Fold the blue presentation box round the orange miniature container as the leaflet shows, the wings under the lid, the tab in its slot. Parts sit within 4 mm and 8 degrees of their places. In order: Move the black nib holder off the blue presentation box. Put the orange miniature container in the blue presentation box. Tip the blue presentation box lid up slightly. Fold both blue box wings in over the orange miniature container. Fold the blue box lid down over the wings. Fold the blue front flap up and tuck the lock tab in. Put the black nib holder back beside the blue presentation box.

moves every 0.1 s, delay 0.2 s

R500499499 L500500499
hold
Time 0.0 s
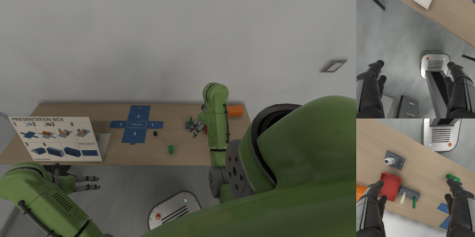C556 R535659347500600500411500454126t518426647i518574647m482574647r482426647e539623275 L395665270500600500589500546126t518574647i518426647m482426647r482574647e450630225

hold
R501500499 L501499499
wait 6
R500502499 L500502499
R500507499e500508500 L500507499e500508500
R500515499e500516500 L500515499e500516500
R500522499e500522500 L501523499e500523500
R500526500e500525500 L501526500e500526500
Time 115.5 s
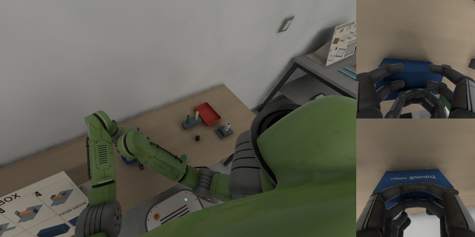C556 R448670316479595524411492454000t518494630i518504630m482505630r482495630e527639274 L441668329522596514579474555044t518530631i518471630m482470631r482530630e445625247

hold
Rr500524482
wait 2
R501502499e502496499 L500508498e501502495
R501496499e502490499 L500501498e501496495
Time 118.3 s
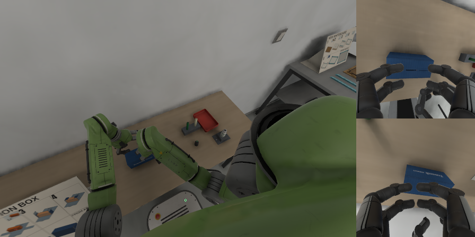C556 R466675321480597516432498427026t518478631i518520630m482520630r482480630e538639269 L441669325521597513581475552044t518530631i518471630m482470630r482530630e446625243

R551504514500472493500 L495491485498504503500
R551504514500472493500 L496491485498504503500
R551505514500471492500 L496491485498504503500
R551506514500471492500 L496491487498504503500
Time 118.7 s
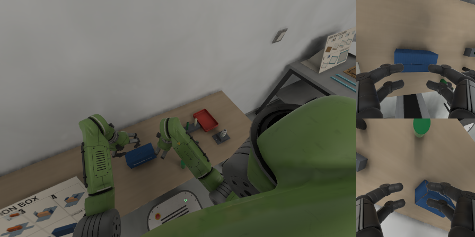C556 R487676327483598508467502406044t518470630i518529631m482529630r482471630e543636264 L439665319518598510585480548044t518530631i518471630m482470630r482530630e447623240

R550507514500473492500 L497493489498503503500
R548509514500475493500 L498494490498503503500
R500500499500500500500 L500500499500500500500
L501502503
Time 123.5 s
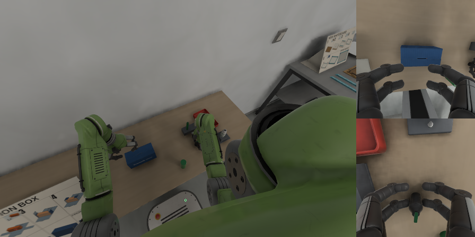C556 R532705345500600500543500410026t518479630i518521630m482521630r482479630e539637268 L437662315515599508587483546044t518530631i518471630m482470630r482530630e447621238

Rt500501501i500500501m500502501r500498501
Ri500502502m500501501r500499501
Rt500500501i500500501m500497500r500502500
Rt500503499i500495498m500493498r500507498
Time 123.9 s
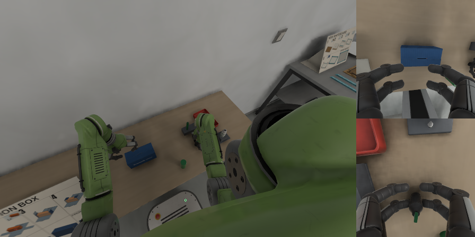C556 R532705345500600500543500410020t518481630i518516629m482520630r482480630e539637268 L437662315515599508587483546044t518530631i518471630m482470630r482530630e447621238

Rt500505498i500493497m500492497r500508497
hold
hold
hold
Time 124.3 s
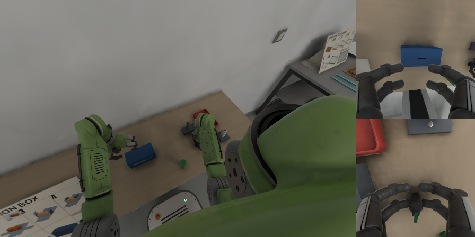C556 R532705345500600500543500410010t518485629i518511627m482518630r482482629e539637268 L437662315515599508587483546044t518530631i518471630m482470630r482530630e447621238

hold
R500495499
R500485499
R492480498
R480481494
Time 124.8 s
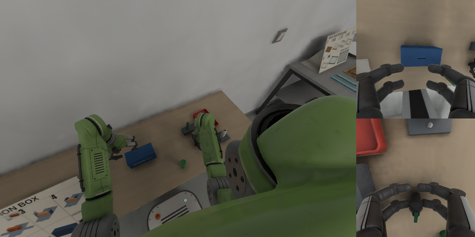C556 R532702345500600500543500410008t518485628i518510627m482518630r482482629e539637268 L437662315515599508587483546044t518530631i518471630m482470630r482530630e447621238

R466486490
R457493487
R452498485
R450501483
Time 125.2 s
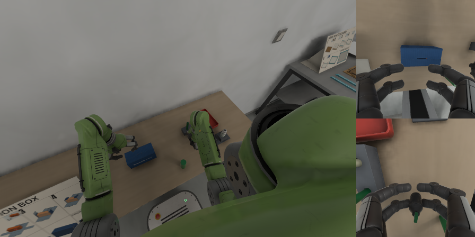C556 R520696342500600500543500410008t518485628i518510627m482518630r482482629e539636267 L437662315515599508587483546044t518530631i518471630m482470630r482530630e447621238

R449502483
R449501484
R450500485
R451501485
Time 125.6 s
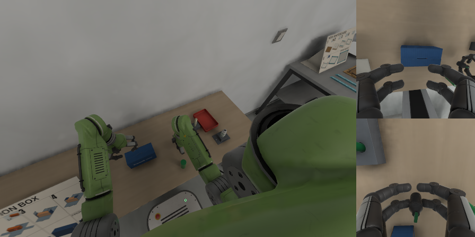C556 R499697335501600500543500410008t518485628i518510627m482518630r482482629e539637269 L437662315515599508587483546044t518530631i518471630m482470630r482530630e447621238

R456503487
R465506489
R476510493
R487513495
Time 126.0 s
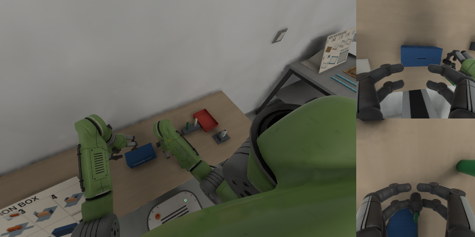C556 R481698329501600500543500410008t518485628i518510627m482518630r482482629e534638274 L437662315515599508587483546044t518530631i518471630m482470630r482530630e447621238

R495511497
R499505498
hold
hold
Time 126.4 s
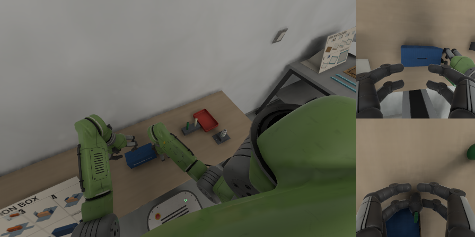C556 R477703328500600500543500410008t518485628i518510627m482518630r482482629e533639275 L437662315515599508587483546044t518530631i518471630m482470630r482530630e447621238

hold
R500502499
R500505499
R500505499
R500504500
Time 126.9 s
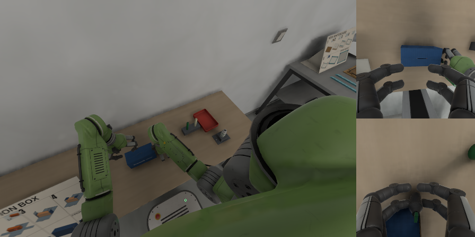C556 R477703328500600500543500410008t518485628i518510627m482518630r482482629e533639275 L437662315515599508587483546044t518530631i518471630m482470630r482530630e447621238

R500502499
hold
hold
hold
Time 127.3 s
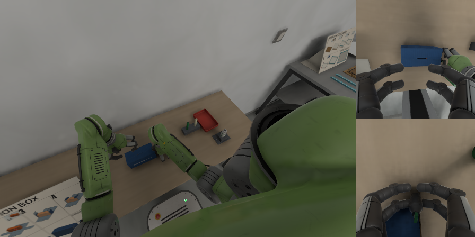C556 R477705328500600500543500410008t518485628i518510627m482518630r482482629e533639275 L437662315515599508587483546044t518530631i518471630m482470630r482530630e447621238

Rt500499500i500501501m500495498r500505498
Rt500493501i500508502m500501499r500499499
Rt500487503i500517503m500509501r500491501
Rt500487502i500518503m500512501r500488501
Rm500511501
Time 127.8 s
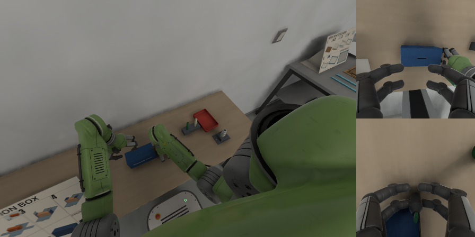C556 R477705328500600500543500410022t518479630i518517629m482520629r482480629e533639275 L437662315515599508587483546044t518530631i518471630m482470630r482530630e447621238

Rm500506501
R500495500i500503500m500502500
R500487500
R501476500
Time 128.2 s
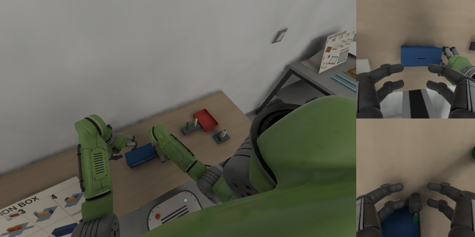C556 R477704328500600500543500410043t518470631i518529631m482530631r482470630e533639275 L437662315515599508587483546044t518530631i518471630m482470630r482530630e447621238

R501467500
R504461500
R508457503
R515457507
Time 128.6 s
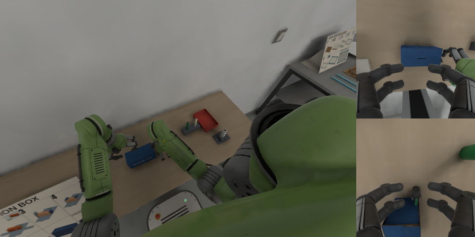C556 R477692328500600500543501410044t518470631i518530631m482530630r482470630e533636275 L437662315515599508587483546044t518530631i518471630m482470630r482530630e447621238

R522461511
R524468512
R521476510
R514485507e501488500 Le500501500
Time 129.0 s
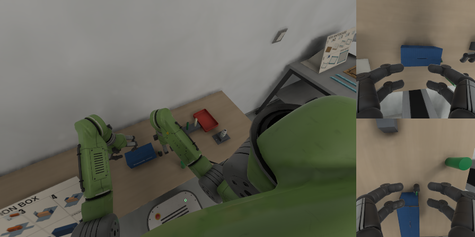C556 R485676332499600500543501410044t518470631i518530631m482530630r482470630e534631275 L437662315515599508587483546044t518530631i518471630m482470630r482530630e447621238

R507493503
R502498500
hold
hold
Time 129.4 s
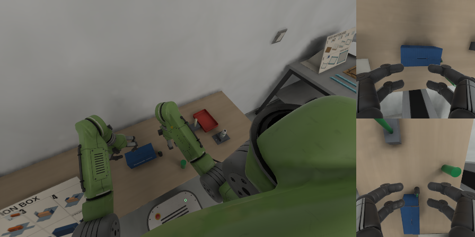C556 R489672335500600500543500410044t518470631i518530631m482530630r482470630e534628275 L437663315515599508587483546044t518530631i518471630m482470630r482530630e447622238

hold
hold
hold
hold
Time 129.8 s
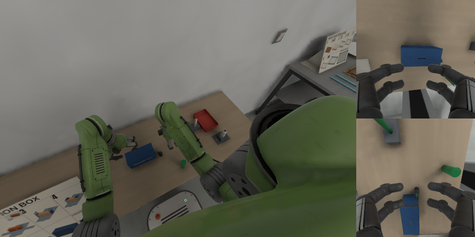C556 R489672334500600500543500410044t518470631i518530631m482530630r482470630e534628275 L437663315515599508587483546044t518530631i518471630m482470630r482530630e447622238

hold
hold
hold
hold
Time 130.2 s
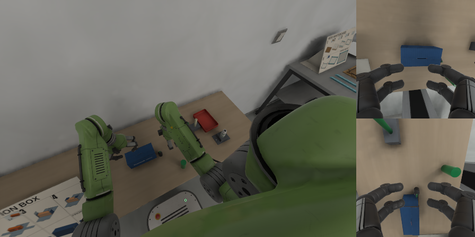C556 R489672334500600500543500410044t518470631i518530631m482530630r482470630e534628275 L437663315515599508587483546044t518530631i518471630m482470630r482530630e447622238

done
